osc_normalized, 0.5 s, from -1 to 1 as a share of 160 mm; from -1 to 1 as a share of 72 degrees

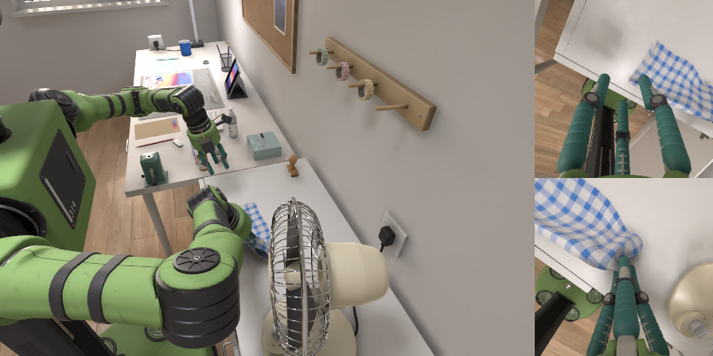R 464 -32 95, 39 23 -89, 90 -28 33, 4. L 428 236 146, 21 1 -98, 86 -47 18, 42. Camera 373 -543 739, 20 74 -65, 96 -28 -2

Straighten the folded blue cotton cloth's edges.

[-0.108, -0.038, -0.100, -0.001, 0.008, 0.000, 0.95, 0.000, 0.000, 0.000, 0.000, 0.000, 0.000, 0.17]
